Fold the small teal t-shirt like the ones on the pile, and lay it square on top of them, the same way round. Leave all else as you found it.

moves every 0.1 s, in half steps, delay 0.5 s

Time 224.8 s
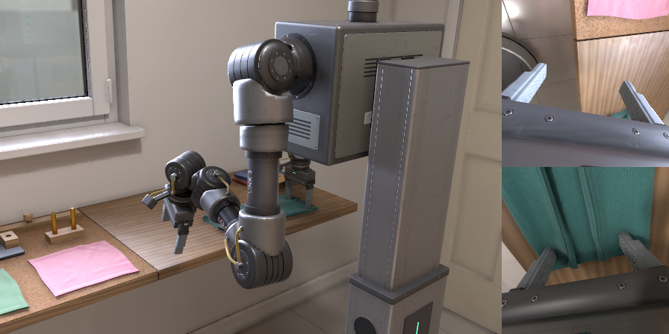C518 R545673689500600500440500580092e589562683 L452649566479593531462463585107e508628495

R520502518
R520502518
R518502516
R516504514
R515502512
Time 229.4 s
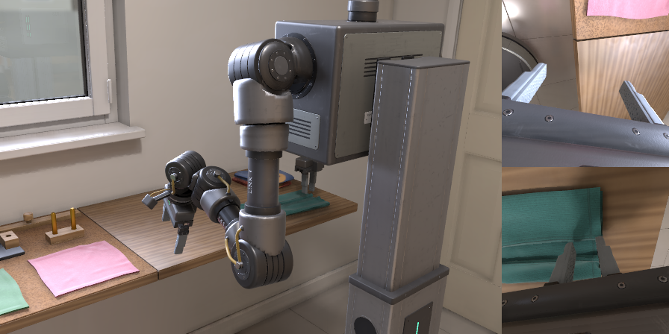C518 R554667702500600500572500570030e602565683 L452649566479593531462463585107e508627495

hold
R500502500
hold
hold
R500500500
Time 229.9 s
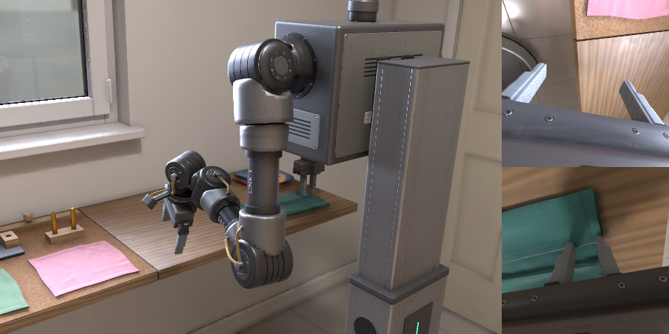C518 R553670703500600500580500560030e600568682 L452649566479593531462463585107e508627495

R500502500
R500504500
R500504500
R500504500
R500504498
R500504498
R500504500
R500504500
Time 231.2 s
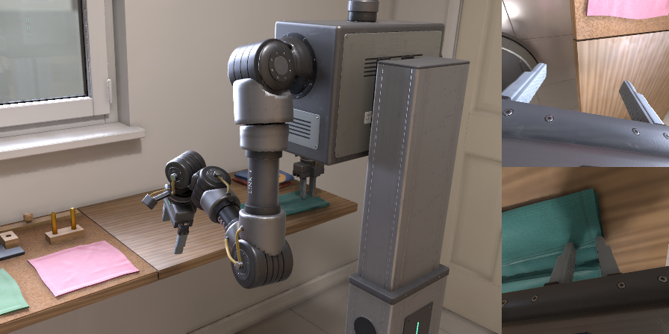C518 R553672703500600500580500560030e599569681 L452649566479593531462463585107e508627495

hold
R498504496500500500497
hold
R498504496500500500497
hold
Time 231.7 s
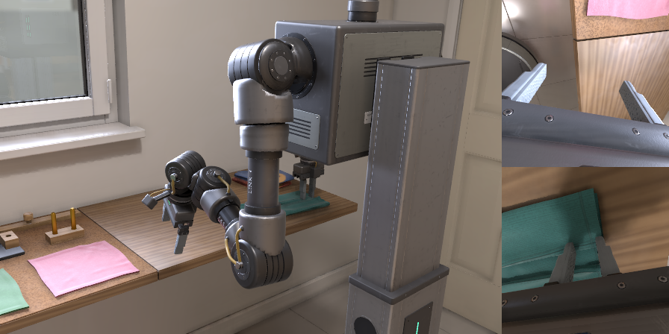C518 R553673703500600500580500560030e599570681 L452649566479593531462463585107e508627495

R496504496500500500497
hold
R498504496500500500497
R498504496
R498504498500500500497
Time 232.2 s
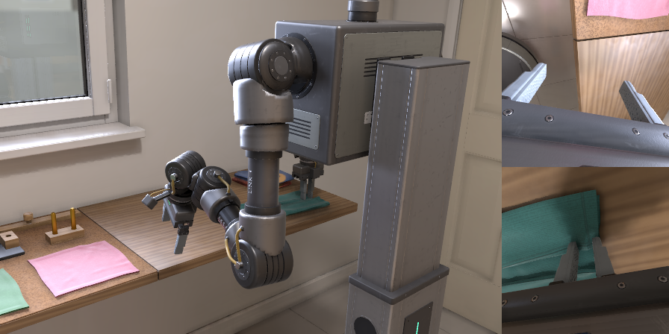C518 R553673702500600500580500560022e599570681 L452649566479593531462463585107e508627495

R498504496
R498504496498500500497
hold
hold
R500504500500500500500
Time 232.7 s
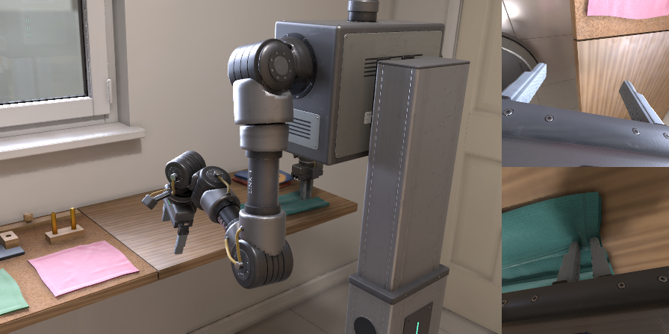C518 R552673702500600501580499560016e598570681 L452649566479593531462463585107e508627495

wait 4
R500502498500500500497
R500502498500500500508
R498504498500500500507
R498504498
R498502498500500500497
R500504498500500500497
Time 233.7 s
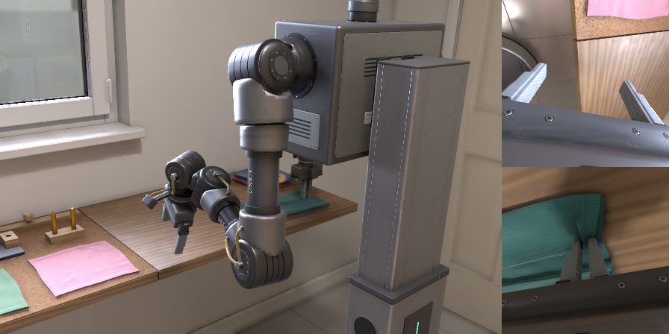C518 R552673701500600500580500560011e598570681 L452649566479593531462463585107e508627495

hold
hold
R500502500498500500497
hold
hold
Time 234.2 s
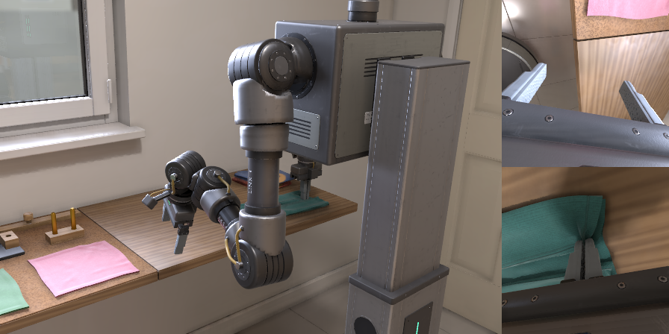C518 R551673701500600501580500560003e598570681 L452649566479593531462463585107e508627495

R500504498500500500507
hold
hold
hold
R502502500
hold
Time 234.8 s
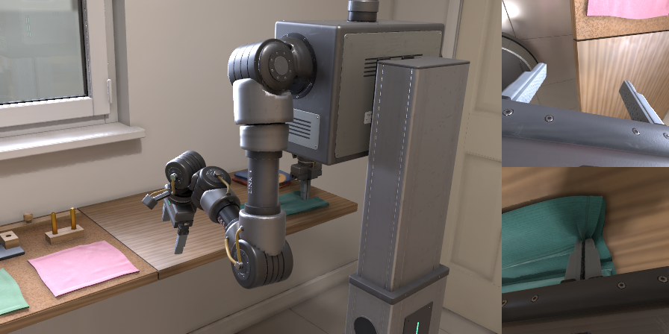C518 R551673701500600500580500560002e598570681 L452649566479593531462463585107e508627495

hold
R500500500
R500498500
R500496500
R500492500
R498488500
R498486498
R498486498
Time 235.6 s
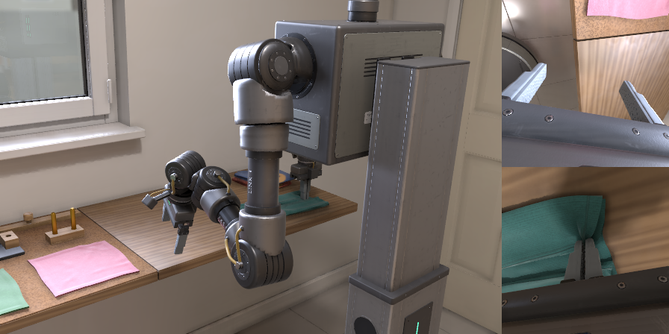C518 R551673701500600500580500560003e598570681 L452649566479593531462463585107e508627495

R500486498
R498488498
R498488498
hold
R500496500
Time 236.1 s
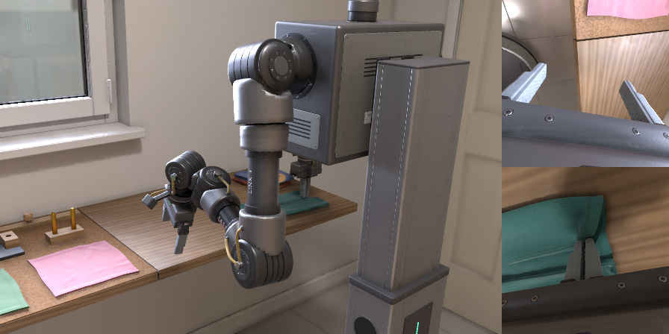C518 R551671701500600500580500560003e598569681 L452649566479593531462463585107e508627495

hold
hold
R502504500
R504506502
R508508503
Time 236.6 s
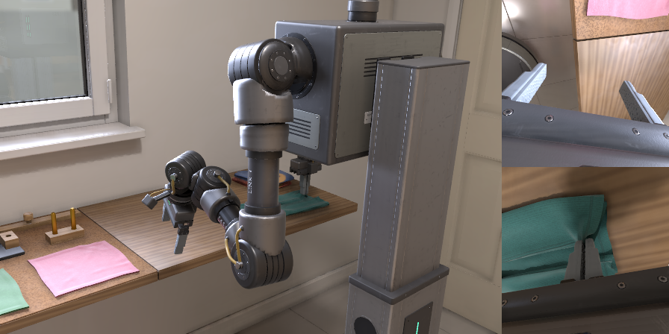C518 R550668701500600500580500560003e599568682 L452649566479593531462463585107e508627495

R509508505
R509508505
R506506503500500500514
R504502502500500500506
R502498502500500502513
R504498502498500502500
R504498502498500502516
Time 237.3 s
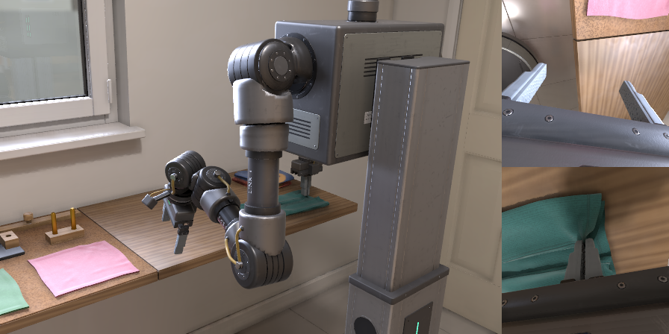C518 R552670701500600500580500560003e600568682 L452649566479593531462463585107e508627495

R506498503498498504500
R504496504496498504508
R506498503
R506498503498500502503
R506496501
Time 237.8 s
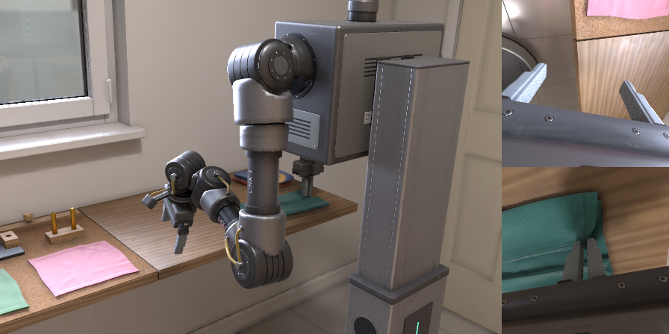C518 R553670702499600500580501560010e601569682 L452649566479593531462463585107e508627495

R506492499
R506492497
R508496495500500500506
R506498495
R506498495500500500503
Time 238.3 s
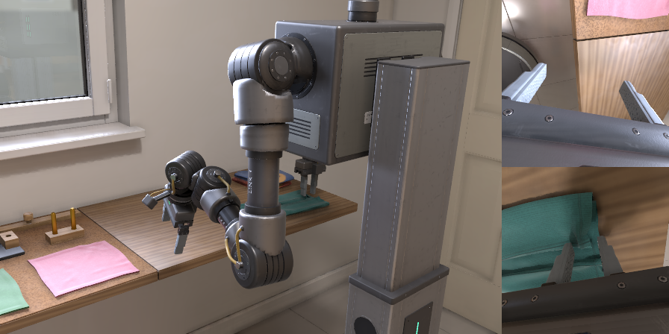C518 R554670703497600498579504561035e603568682 L452649566479593531462463585107e508627495

R508500495
R507502493
R505506493
R504508496
hold
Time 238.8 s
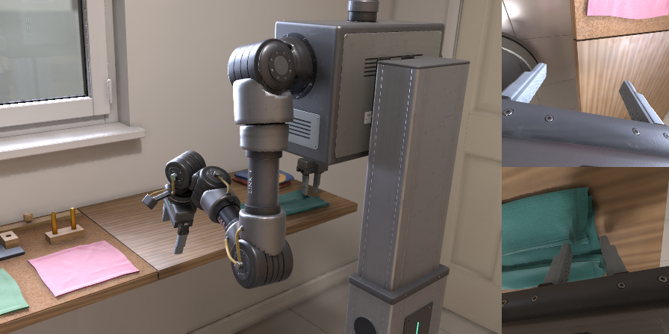C518 R556668702496600497579505561041e606568682 L452649566479593531462463585107e508627495

R500502498500500500505
hold
hold
hold
R500500500500500500497
